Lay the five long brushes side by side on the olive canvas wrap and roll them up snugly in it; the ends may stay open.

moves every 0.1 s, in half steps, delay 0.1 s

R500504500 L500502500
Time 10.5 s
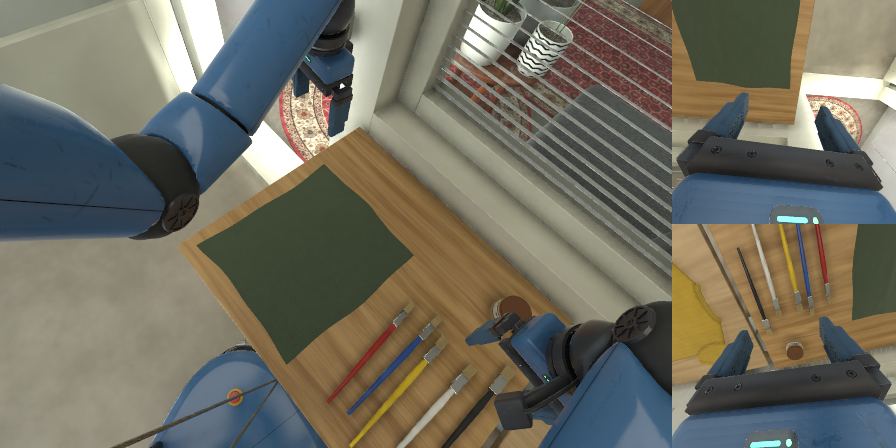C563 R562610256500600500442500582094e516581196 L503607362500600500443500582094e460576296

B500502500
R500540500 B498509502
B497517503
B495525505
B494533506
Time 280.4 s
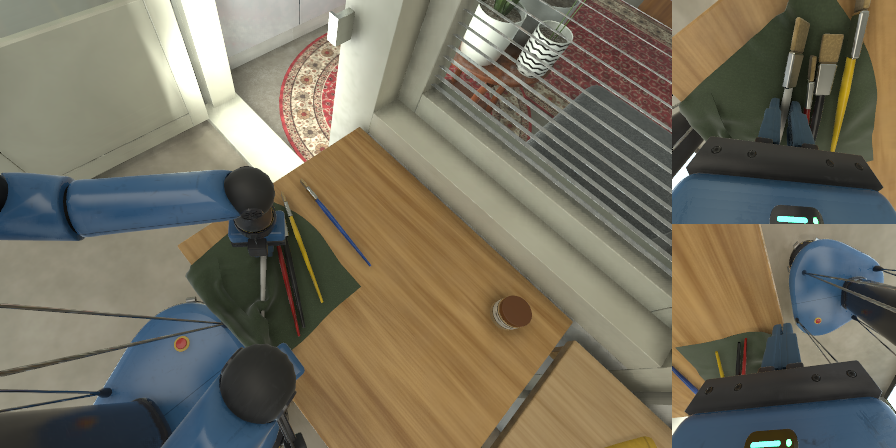C563 R486655256497600503423500437002e440592191 L477666318500600500600500507015e401597302

hold
hold
hold
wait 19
L501536503
L500532504
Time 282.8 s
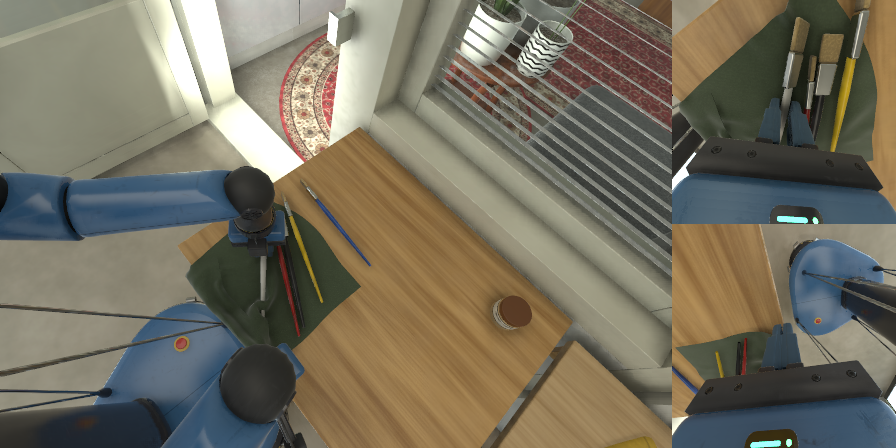C563 R486655256497600503423500437002e440592191 L477666318500600500600500507015e401597302

L499530508
L500530511
L500532515
L500532517
L498534521
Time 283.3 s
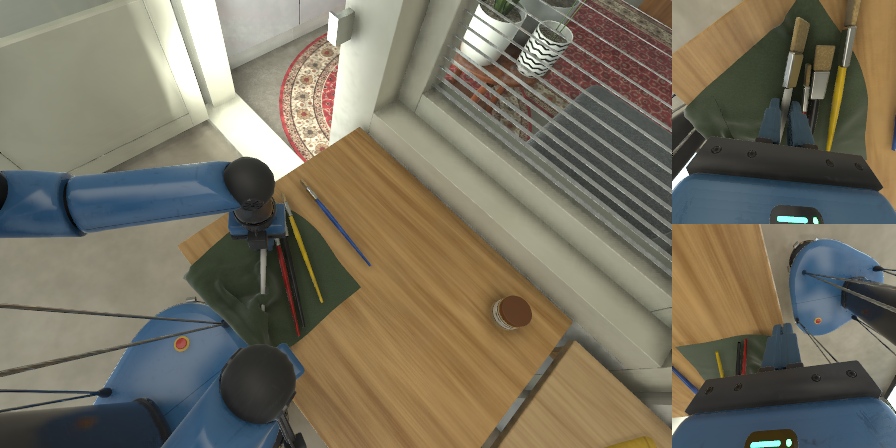C563 R486655256497600503423500437002e440592191 L477664321500600500600500507015e401597302

L498536523
L498538521
L499538519
hold
hold
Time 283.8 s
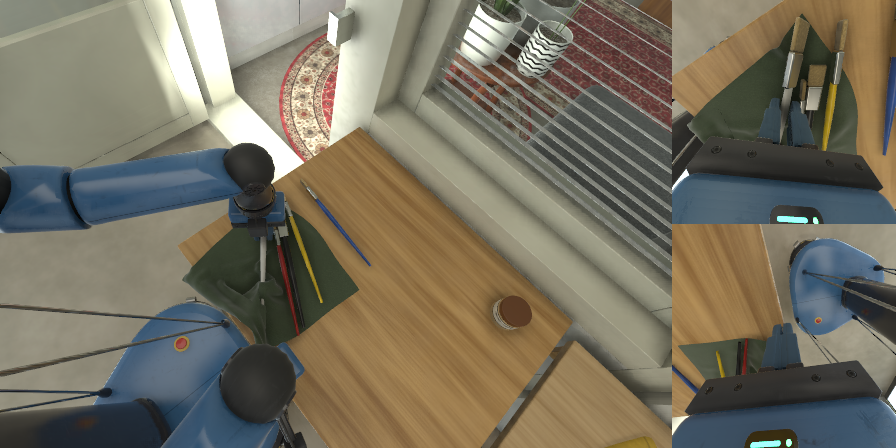C563 R486655256497600504423500437002e440592191 L477663326500600499600500507015e402597303

L499540502
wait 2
L499540502
L499540504
L499538508
L499538514
L498538521
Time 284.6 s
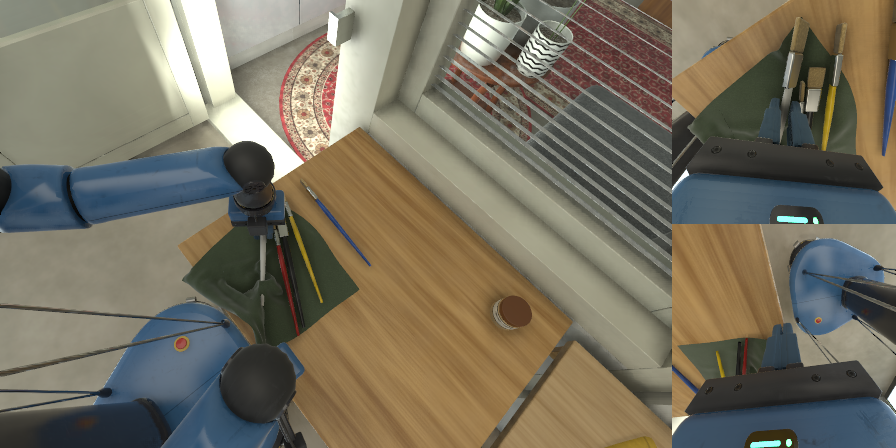C563 R486655256497600504423500437002e440592191 L477663326500600500600500507015e402597303

L499538523
L499538525
L498536527
L498534527
L498534527
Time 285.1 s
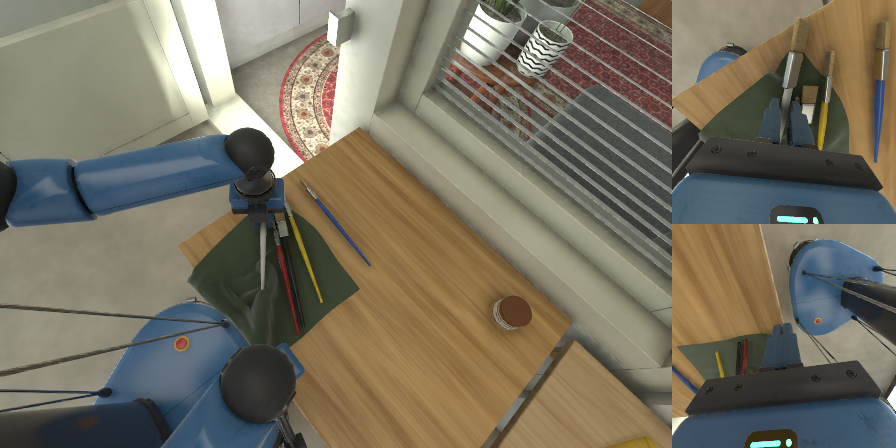C563 R486655256497600503423500437002e440592191 L477662333500600500600500507015e403597305

L499534525
L499536525
L500536522
L498536516
L498536510
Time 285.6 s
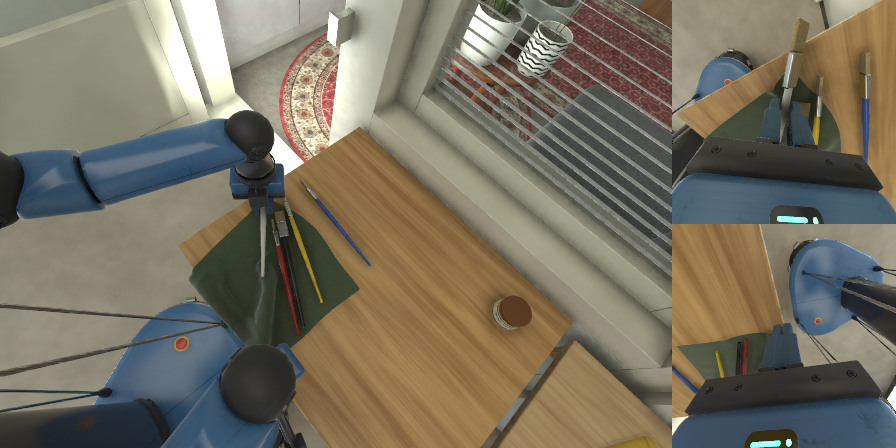C563 R486655256497600503423500437002e440592191 L476661340500600500600500507015e405596307

L500538506
hold
hold
hold
R498542499 L499530497500498500500
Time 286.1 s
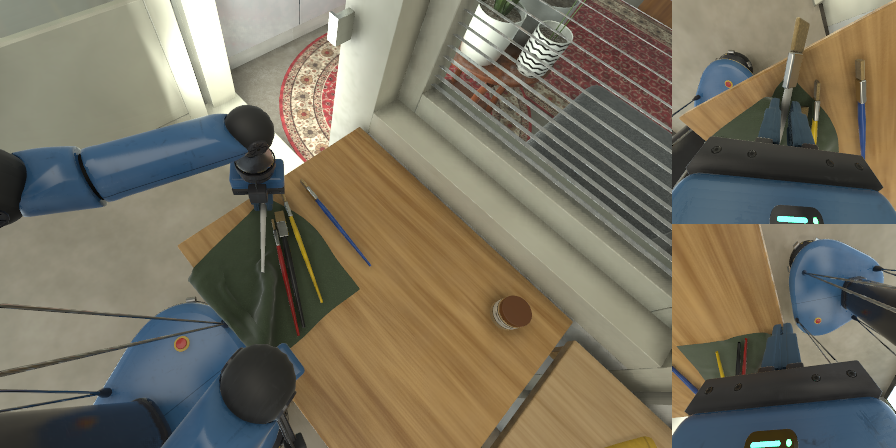C563 R486655256497600503423500437002e440592191 L476660341500600500600500507015e405596307

R496546499 L498520493500496500500
R495550496 L496514488500494500500
R493552495 L494512483500492500500
R493554495 L492512476500486500500
R493556495 L493514469500482500500
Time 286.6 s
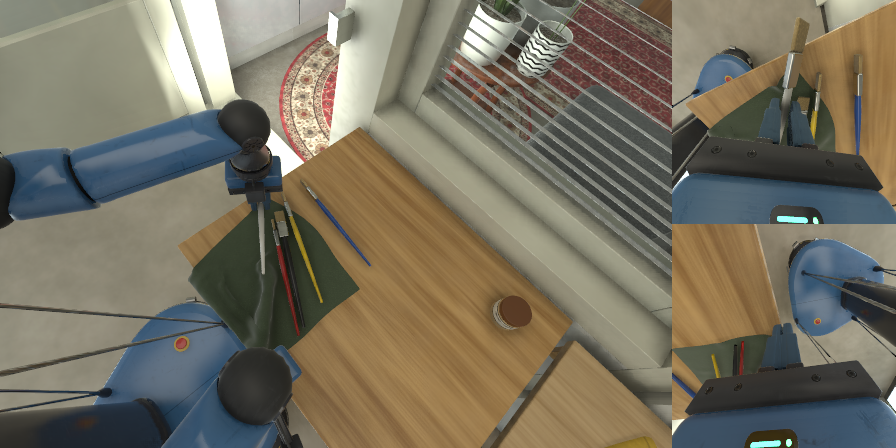C563 R485658256497600503423500437002e440592190 L475654338500600501599500513015e403597306

R491556494 L489518463500480500500
R491556494 L487522456500476500500
R491556494 L486528449500474500500
R489556496 L486534447498474499500
R491556496 L488542448497474501500
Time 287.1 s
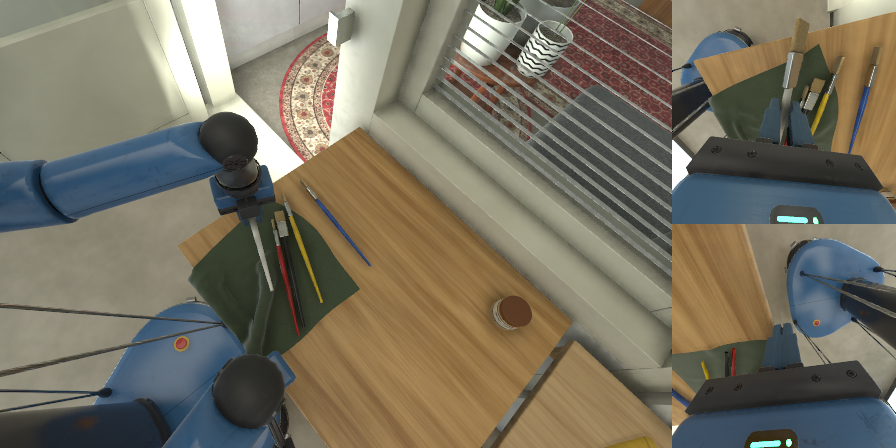C563 R483662254497600503423500437002e440591189 L472650327500600501594499534015e397597302

R493556495 L490548449499474502500
R495550496 L491554451500476500500
L495558457498480499500
L495560464498484499500
L495560468500486500500
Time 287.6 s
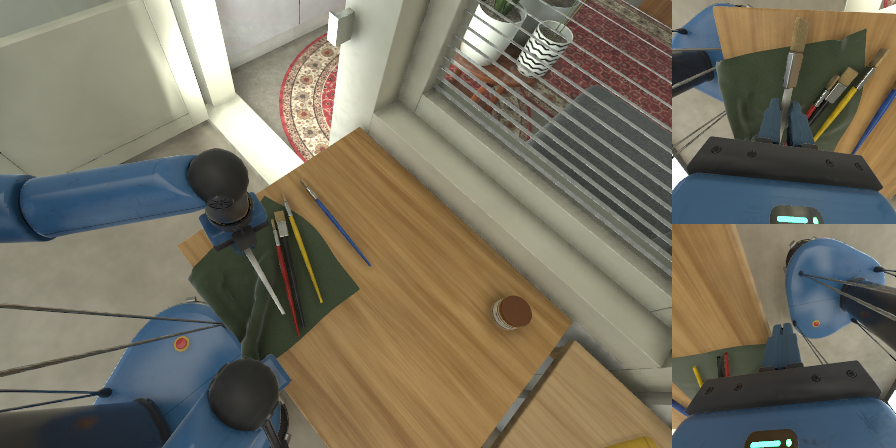C563 R481665253497600503423500437002e440591187 L470653314500600501584500554015e391598300

L498560478500490500500
L501556486500494500500
L501548492
L501542498
hold
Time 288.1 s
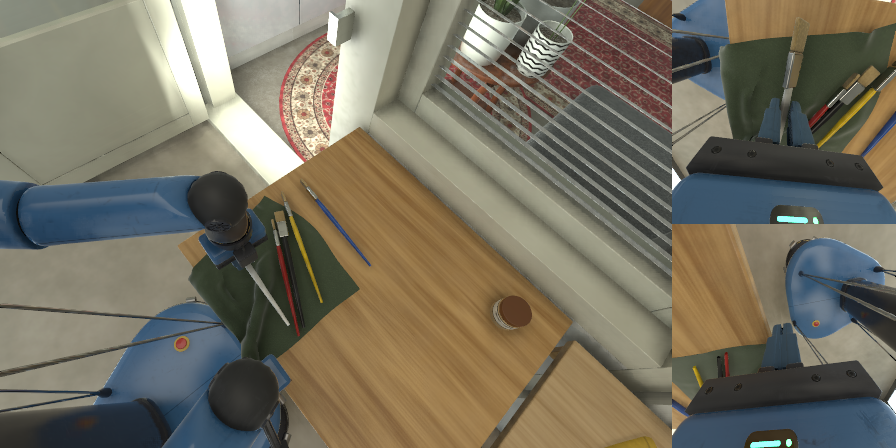C563 R481665253497600503423500437002e440591188 L470657309499600501580500560015e390598300

hold
R500540500500500500528 L501532503
L504526506
L509522510
L514518514
L521516519
